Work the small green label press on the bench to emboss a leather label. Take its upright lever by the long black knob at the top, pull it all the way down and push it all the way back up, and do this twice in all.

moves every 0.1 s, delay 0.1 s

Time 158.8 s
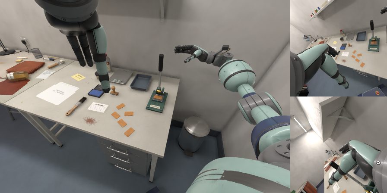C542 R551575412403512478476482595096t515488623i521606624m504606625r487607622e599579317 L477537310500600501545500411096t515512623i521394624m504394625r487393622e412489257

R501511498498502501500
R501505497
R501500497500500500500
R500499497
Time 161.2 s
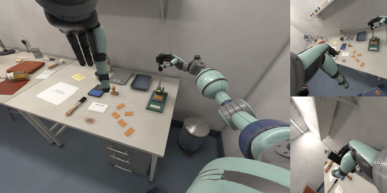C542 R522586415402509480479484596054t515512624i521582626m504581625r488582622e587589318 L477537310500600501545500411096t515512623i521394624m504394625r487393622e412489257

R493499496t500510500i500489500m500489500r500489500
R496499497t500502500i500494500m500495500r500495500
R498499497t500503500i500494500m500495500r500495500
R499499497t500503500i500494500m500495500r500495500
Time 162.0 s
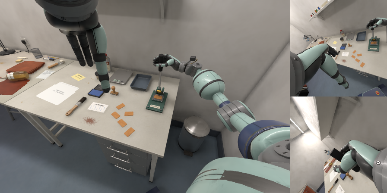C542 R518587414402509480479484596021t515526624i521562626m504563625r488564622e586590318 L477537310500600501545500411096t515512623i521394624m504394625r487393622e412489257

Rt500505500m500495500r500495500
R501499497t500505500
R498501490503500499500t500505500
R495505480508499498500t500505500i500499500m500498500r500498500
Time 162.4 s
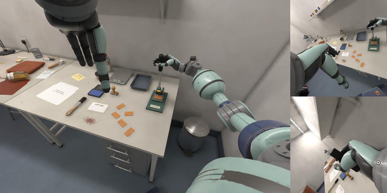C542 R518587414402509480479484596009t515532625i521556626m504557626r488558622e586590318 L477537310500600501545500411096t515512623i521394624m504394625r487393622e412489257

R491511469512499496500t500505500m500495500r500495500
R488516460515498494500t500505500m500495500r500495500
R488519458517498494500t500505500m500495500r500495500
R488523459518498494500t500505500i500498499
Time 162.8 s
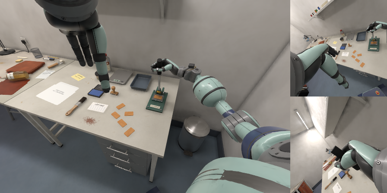C542 R514592402404519481476470592001t515538625i521557626m504553626r488553622e590597310 L477537310500600501545500411096t515512623i521394624m504394625r487393622e412489257

R489526462518498493500t500505498i500494498m500499499r500496500
R489528464518498493500t501513494i499489496m500497497
R489531465517497493500t502522489i499484494m500494496e490517484
R490533467517497493500t503524487i499484493m501493496e489516485
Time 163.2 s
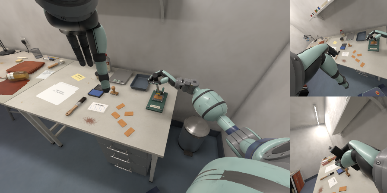C542 R509603386407534486469449580000t516544623i521554625m504550625r488549622e592606298 L477537310500600501545500411096t515512623i521394624m504394625r487393622e412489257

R492535471517498494500i499484493r500499500e486517485
R493537473517498494500t503521489e484517486
R494539475518499493500t502519490m500494497e482515487
R495540478518499492500t502518491i494485493
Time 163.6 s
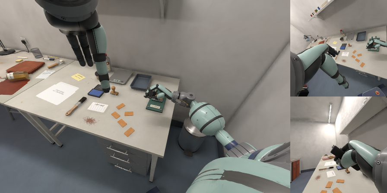C542 R505620374412547493460434564000t516549621i526552625m505549624r488548622e590613288 L477537310500600501545500411096t515512623i521394624m504394625r487393622e412489257

R496539482516499493500
R497536486515499494500
R499530491512500495500t504517491i497483492
R500524494509500496500
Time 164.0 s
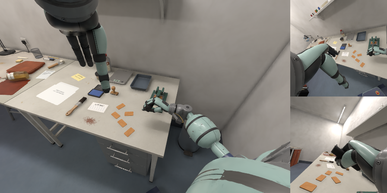C542 R502637367418557505451426546000t515549621i522553625m504549624r488547622e584619280 L477537310500600501545500411096t515512623i521394624m504394625r487393622e412489257

R500518496507500497500
R501512497505500498500
R502507497
Rt504516492
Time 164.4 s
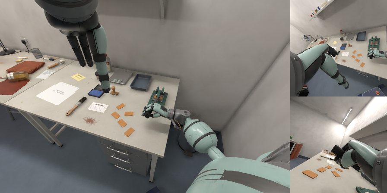C542 R502645366421560511447423537000t516550620i524552625m504548624r488547622e581621278 L477537310500600501545500411096t515512623i521394624m504394625r487393622e412489257

Ri495483492
hold
R502504497t503517491i496485493
R503496499497500502500i497484493
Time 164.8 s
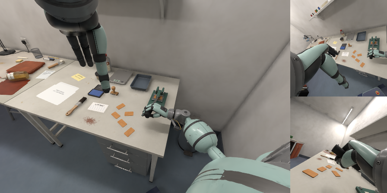C542 R502645366421561511447424537000t515550621i523553625m504548624r488547622e581621278 L477537310500600501545500411096t515512623i521394624m504394625r487393622e412489257

R503486501493500504500
R505471506489501506500e505493517
R507459509486501508500e508489521
R508456513484501508500
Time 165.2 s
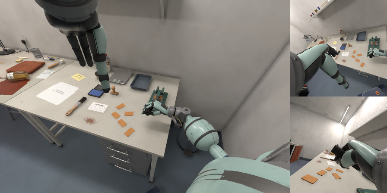C542 R502638367419558505450426545000t516551620i525552625m504548624r488547622e584619280 L477537310501600501545500411096t515512623i521394624m504394625r487393622e412489257

R509455516483501508500
R510457519483502509500
R511459522483502509500
R512460524483502509500
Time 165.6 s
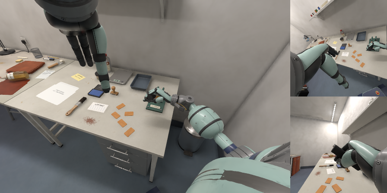C542 R504620374413548493459435563000t516551620i525552625m504548624r488547622e589614288 L477537310501600501545500411096t515512623i521394624m504394625r487393622e412489257

R513462526483503508500
R514464529483503508500e496480532
R515466531483503509500e494479534
R516469533483503508500e489480533
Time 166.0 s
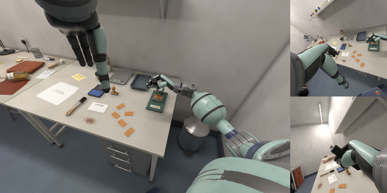C542 R508604386408535484467449580000t516551620i525552625m504548624r488547622e592606298 L477537310501600501545500411096t515512623i521394624m504394625r487393622e412489257

R517471535483503508500e485479533
R518474537483504508500
R519477538483504507500
R517481533485503506500
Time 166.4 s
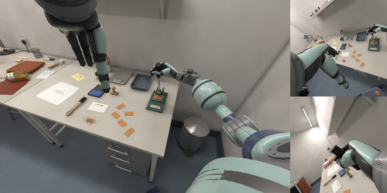C542 R513593401404520480474468591000t516551620i525552625m504548624r488547622e590597310 L477537310501600501545500411096t515512623i521394624m504394625r487393622e412489257

R515486526488503506500
R513490518491503504500
R510493509495503503500
R507495500500503501500t504519489i495487494
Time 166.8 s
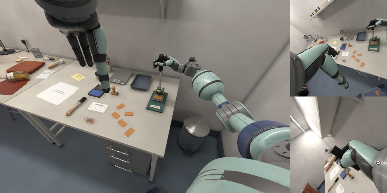C542 R517588413403510478477485596000t515549621i524551624m504548623r488547622e585590318 L477537310501600501545500411096t515512623i521394624m504394625r487393622e412489257

R504499491506501499500
R498506478511499496500t505519490
R493511465514498495500t505517491i500482492
R490514459516498495500
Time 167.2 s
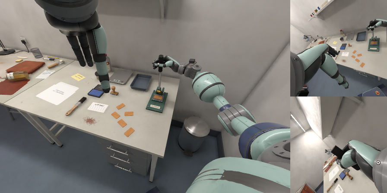C542 R516589409403514480477478595000t514550620i519555626m504548624r488547622e587593314 L477537310500600500545500411096t515512623i521394624m504394625r487393622e412489256

R490517460516498495500
R491519463516498495500t504517491e499517484
R491521466516498494500e497515485
R491524466517499494500e493517484
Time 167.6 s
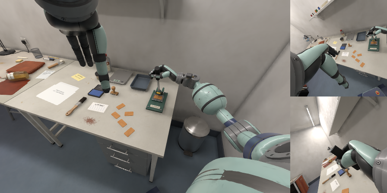C542 R511598393405527482472458586000t515550620i520555626m504548624r488547622e592602304 L477537310500600501545500411096t515512623i521394624m504394625r487393622e412489257

R491526467517499494500
R492529469516498494500
R493530472516498494500t503517491
R493533474516498494500
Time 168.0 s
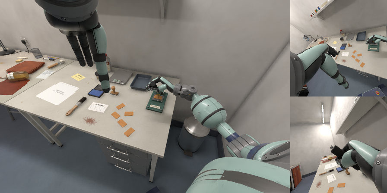C542 R507610380409540488465442573000t514550620i520555626m504548624r488547622e592609293 L477537310500600501545500411096t515512623i521394624m504394625r487393622e412489257

R494535476516499494500
R495536478516499494500e484512490
R495538481516499493500e484511492
R496536485515499493500
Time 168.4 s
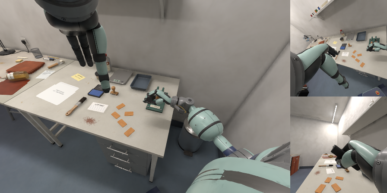C542 R504626371414551498457430557000t514550620i520555626m504548624r488547622e588616284 L477537310500600501545500411096t515512623i521394624m504394625r487393622e412489257

R498533488513499494500t502517492
R499527491511500496500
R500522494509500497500
R500516495506500497500i500481492
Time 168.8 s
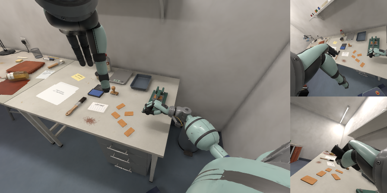C542 R502641366419558508449424542000t514550621i520555626m504548624r488547622e583620279 L477537310500600501545500411096t515512623i521394624m504394625r487393622e412489257

R501510497504500498500t502517491
R501507497
Rt504517490
R502506497
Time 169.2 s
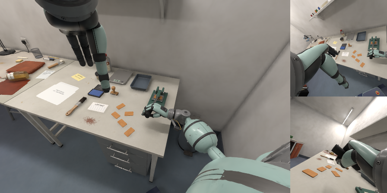C542 R502645366421560511447423536000t514551621i519556626m504549624r488547622e581621278 L477537310500600501545500411096t515512623i521394624m504394625r487393622e412489257

hold
Rt504517491
R503497499497500502500
R503486501493501504500
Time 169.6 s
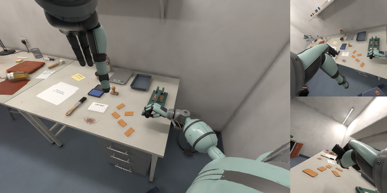C542 R502645366421561511446424536000t515551620i519556626m504549624r488547622e581621279 L477537310501600501545500411096t515512623i521394624m504394625r487393622e412489257

R505471506489501506500
R506460509485501508500e508489521
R507456513483501509500
R509456516483501509500
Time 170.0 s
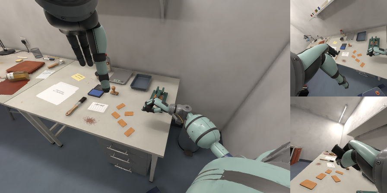C542 R503634368417556502452427549000t514550620i519556626m504548624r488547622e586618281 L477537310501600501545500411096t515512623i521394624m504394625r487393622e412489257

R510457519483502508500
R510459522483502508500
R512460524483502509500
R513461527482503509500
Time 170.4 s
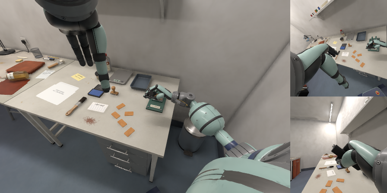C542 R505616376411546490461437567000t514550620i519556626m504548624r488547622e590612290 L477537310501600501545500411096t515512623i521394624m504394625r487393622e412489257

R513465529482503508500e496480532
R514467531483503508500e494478533
R516469533483503508500
R516471535483503508500
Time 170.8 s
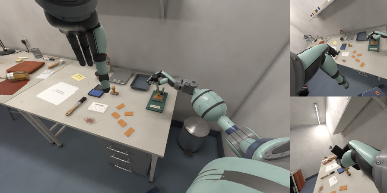C542 R509601389407531483469453583000t514550620i519556626m504548624r488547622e592604301 L477537310500600501545500411096t515512623i521394624m504394625r487393622e412489257

R517474537482503508500
R518477537482503507500t503515492i501483493
R516481533485504506500t501506497i501493498m500498499
R514486526488504505500t500499500i499500500m500501500
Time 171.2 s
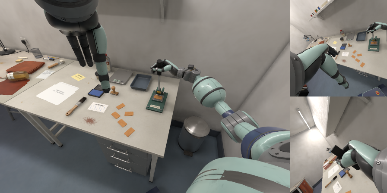C542 R515591406404516479475474593000t515550620i520556626m504548624r488547622e589595313 L477537310501600501545500411096t515512623i521394624m504394625r487393622e412489257

R512489517492503504500i497501500r500501500
R509492510495502503500t499499500i498500499m500501500r500502500
R508493506497502502500t499501499i499501499m500502500
Rt499501499i499502500m500504501r500503500
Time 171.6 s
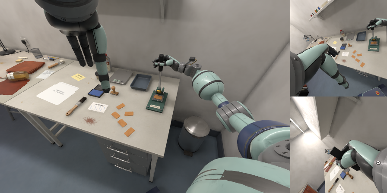C542 R517588414403509479478486597000t515546622i519557626m504548623r488548622e585590319 L477537310500600501545500411096t515512623i521394624m504394625r487393622e412489257

Rt499497499i500505500m500507500r500507500
Rt500490501i501507500m500513502r500515501
Rt500485501i502509500m500515501r500517501
Rt501480501i501510500m500513501r500516500
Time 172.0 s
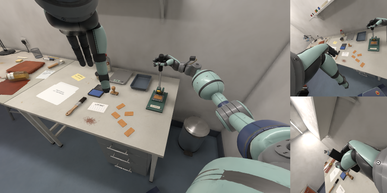C542 R518587415402508481480487597007t514537623i519562626m504556624r488556622e585590319 L477537310500600501545500411096t515512623i521394624m504394625r487393622e412489257

R502497497t501480500i501511500m500513500r500508499
R500499495501500500500t501487500i501511499m500512500r500509499
R500499494502500500500t500492501i501511500m500512501r500511500
R500499494502500499500t500493501i500511500m500511500r500512500
